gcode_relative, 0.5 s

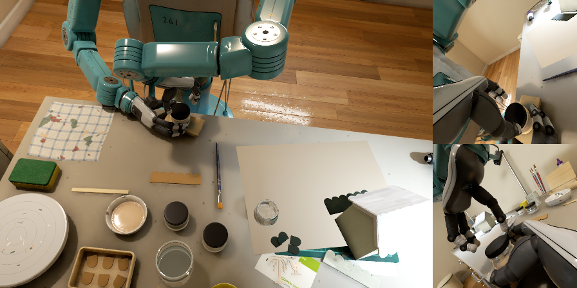R 382 16 791, -26 94 -21, 96 28 7, 71, tips 15 4 124, 21 90 125, 4 90 125. L 382 19 842, -2 2 -100, 61 -79 -3, 60, tips 15 -9 125, 21 -84 126, 4 -84 125. Camera 926 113 1485, -55 1 -83, -9 99 8

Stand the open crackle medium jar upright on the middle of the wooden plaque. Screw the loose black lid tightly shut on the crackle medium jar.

T1 G91 G1 X2.4 Y-4.2 Z0.2 A0.0 B0.0 C0.0 S58.5
T1 M100 (thumb) 0.1 5.3 0.0
T1 M100 (index) 0.0 -3.7 0.0
T1 M100 (middle) 0.0 -3.2 0.0
T2 G91 G1 X1.1 Y-2.9 Z-6.1 A0.0 B0.0 C0.0 S60.1
